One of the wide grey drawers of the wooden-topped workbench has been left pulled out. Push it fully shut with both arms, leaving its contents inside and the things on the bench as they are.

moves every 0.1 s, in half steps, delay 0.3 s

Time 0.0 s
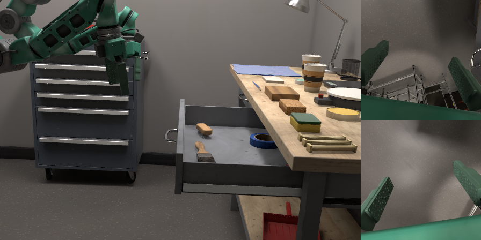C516 R460559541514598515545508411104e372541560 L451575650504594467579477443104e361549684

hold
R498510504498502496500 L500506502502502496500
R495522512499504490500e477536510 L500516504509506489500e494504502
R493538520497508486500 L498526506513510481500
R490546523495510482500 L496530506516514475500
R492548526496510478500 L497534508518514471500
R492550526496510476500 L499534508518516471500
R490550525496510478500 L497534508518514471500
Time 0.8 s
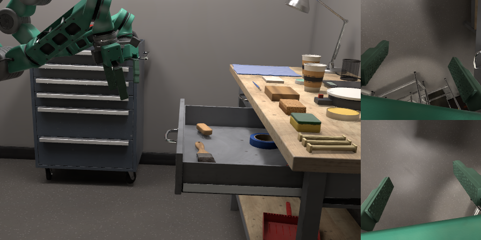C516 R459566544524596512541501409104e366551563 L451579651513596474572473436104e356552685

R490550527496510478500 L497534508518514471500
R490550525496510478500 L497534508518514471500
R490548525496512478500 L499532508518516471500
R490548525496512478500 L500530506520516471500
R490548525494510476500 L500530506520514471500
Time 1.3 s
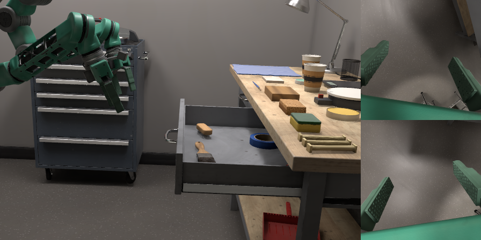C516 R456578551543590505532490406104e346562569 L450588653534593486555468423104e343558689

R490546523494510476500 L498530506518514471500
R490546523496510476500 L498530506518514471500
R490546525496510478500 L498530504518516471500
R488548523496510478500 L500530504518514471500
R488548523494510476500 L500528504518514471500
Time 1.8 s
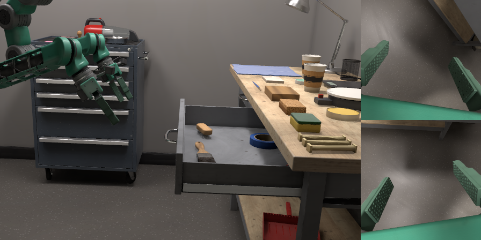C516 R454590557560580497519481404104e324562571 L450596655555583495536471411104e330559696

R488548523494512476500 L498528504518514471500
R488544523496510478500 L496526504518514473500
R491540521497508480500 L498524502516514475500
R493534520497508482500 L498520502514512477500
R493528518497506484500 L498516502511510481500
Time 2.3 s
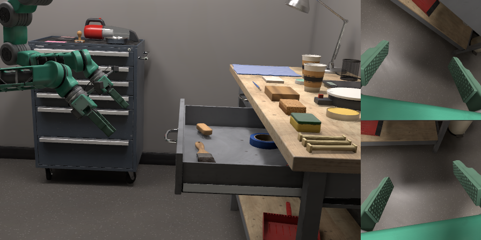C516 R451602563574566487506474404104e310558564 L449603656573568500518480404104e322557704

R495518512499504490500 L498510502507506488500
L500506500
L500502500500500498500
R502500500500500500500
L500500500
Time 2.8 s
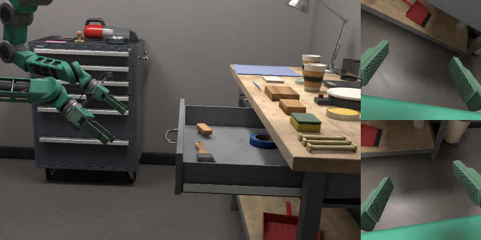C516 R449608566580557482499472404104e307557558 L449606656582558499509486401104e319556708

hold
B501499500
B507495500
R500500498 B518489500
B530481500
B540475500
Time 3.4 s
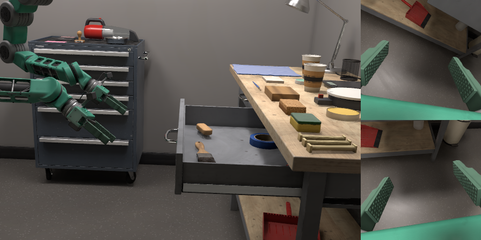C516 R450608566580557482499472404104e309557557 L449606656582558499509486401104e320556707

B547471500
B551468500
B551467500
B549469500
B542474500
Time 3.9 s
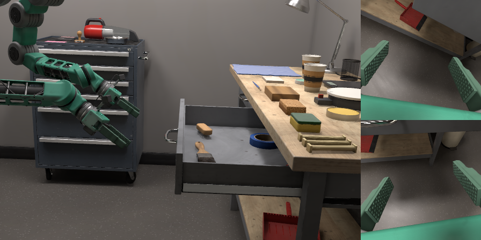C516 R469608554580557482499472404104e330557543 L469606643582557499509486401104e341556693

B533479500
B523485500
B511493500
hold
hold
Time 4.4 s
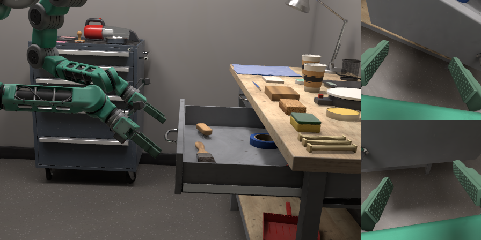C516 R492608539580557482499472404104e351557529 L492606628582557499509486401104e362556679

hold
hold
hold
hold
hold
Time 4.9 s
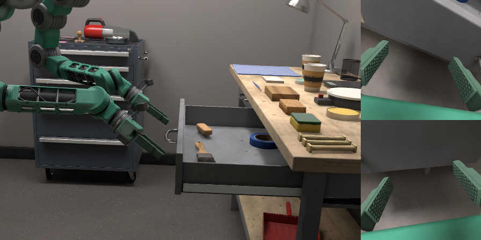C516 R493608538580557482499472404104e351557529 L493606628582558499509486401104e363556679

hold
R522500500 L522500500500500498500
R540500499498500498500 L540500499
R544500499 L544500499500500498500
R532500498 L532498498
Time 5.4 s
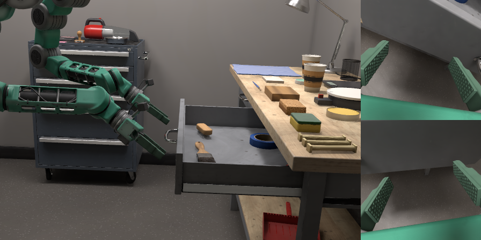C516 R493608538580557482499472404104e352557530 L493606627582557499509486401104e363557678

R522502500500500498500 L524500500500502498500
R526500500 L526500500
R540500499500502498500 L540500499498500496500
R556498498500502496500 L556498500
R570498497498500496500 L570498499500498496500
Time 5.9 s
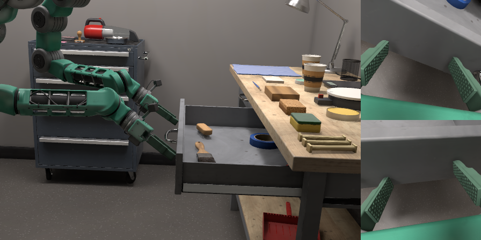C516 R502609538581556482498472404104e359561532 L502607627583556499508486401104e368560673

R578498497498500494500 L578498499500500496500
R586498498 L588498498500500494500
R594498497498502494500 L594498499500500494500
R598498497498500494500 L600498499500498494500
R602498497498500494500 L602498497498498494500
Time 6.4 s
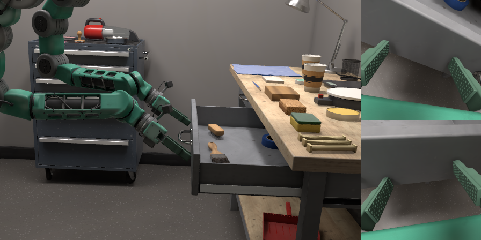C516 R517609538582553482497471404104e374567535 L517607627584554498507485401104e379565664

R602500497498500494500 L602498497498500494500
R600500497498500494500 L602498497500500494500
R600500497498500494500 L600500499500500494500
R598500499500500494500 L598500499500500494500
R594498499500500494500 L596500499498500494500
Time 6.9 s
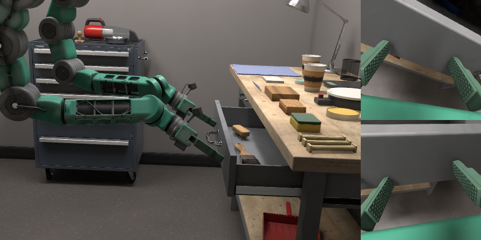C516 R541609537585549480495470405104e397570539 L542607627587549499507485401104e400568656

R588498498498500496500 L590498496498500496500
R580498498498500496500 L580498498500500496500
R572498499500500496500 L574498497500500496500
R562500498500500496500 L562500498500500496500
R552500500 L552500500500500496500
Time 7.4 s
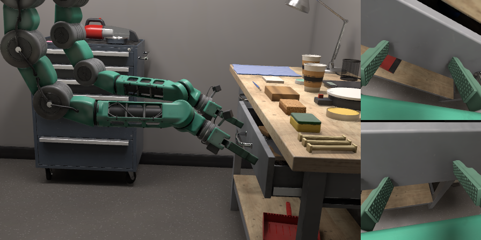C516 R565609537587545480494469405104e419568541 L566607626589545499507484401104e421565651

R544500499500498498500 L544500499
R536500498 L536500498
R528500498 L528500498
R522498500 L522500500
R516500501 L516500499
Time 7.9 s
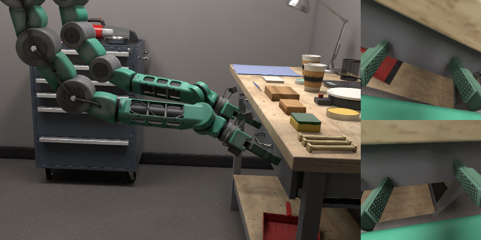C516 R579609537588543480494469405104e432563542 L580607626591542499506484401104e433561648

R512502501 L512502501
R506502500
hold
hold
hold
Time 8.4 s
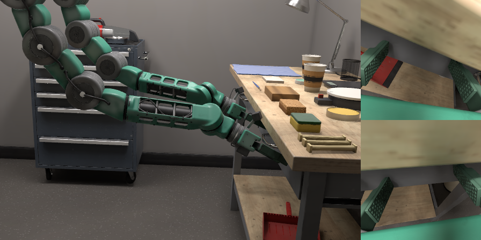C516 R584609537588543481494469405104e436561542 L585607626591542499506484401104e438559647

R480498501 L480498501
R454498501 L452498501500498502500
R424502501500502506500 L422502501500500506500
R410506502501502512500 L408506502501500512500
R410498502503500514500 L406500503501500514500
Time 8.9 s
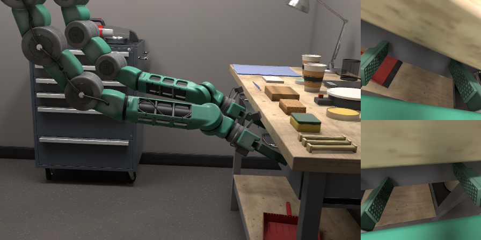C516 R580608537588542481494469405104e431563542 L581606626591542499506484401104e433561648

R410496502503500514500 L408496504501500514500
R412498500503500512500 L410500502499500514500
R418500502503500512500 L416500500499500512500
R436500502501500510500 L434500501501500510500
R454496501501500508500 L452498501501500508500
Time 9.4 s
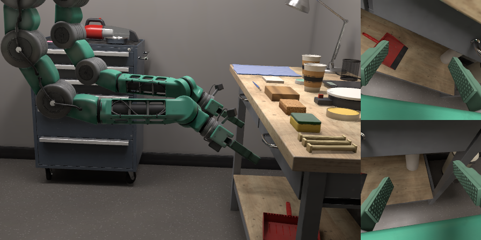C516 R557609537583552481497471404104e410569540 L557607626585552498507485401104e412566652

R476498498 L474498500
R492498499
hold
hold
hold
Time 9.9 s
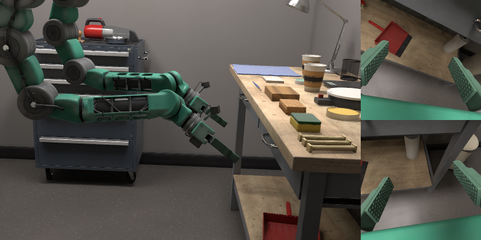C516 R546608537580557482499472404104e402569539 L546606627582557499508486401104e404567655

hold
hold
hold
hold
hold
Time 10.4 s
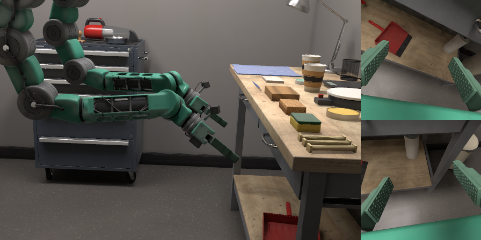C516 R547608537580557482499472404104e402569539 L546607627582557499508486401104e404567655

hold
hold
hold
hold
hold
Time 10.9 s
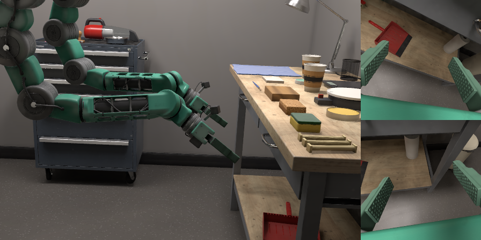C516 R547608537580557482499472404104e402569539 L546606627582557499508486401104e404567655

hold
hold
hold
hold
hold
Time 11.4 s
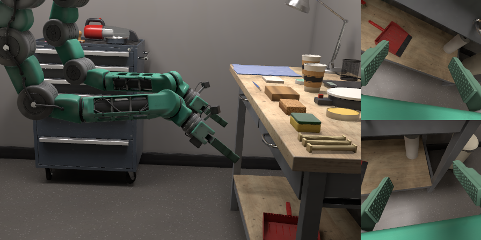C516 R547608537580557482498472404104e402569539 L546606627582557499508486401104e404567655

done
